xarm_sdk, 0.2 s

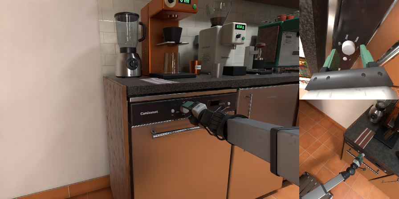R 904 -242 776, 100 0 0, 0 -50 -87, 58. Camera 290 198 988, 91 -37 -21, -38 -93 -1
arm.set_servo_cartesian([904.0, -242.5, 776.2, -90.0, -29.7, -90.2])
arm.set_gripper_position(521)

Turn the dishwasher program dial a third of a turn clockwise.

arm.set_servo_cartesian([906.3, -241.2, 776.9, -90.0, -29.8, -90.1])
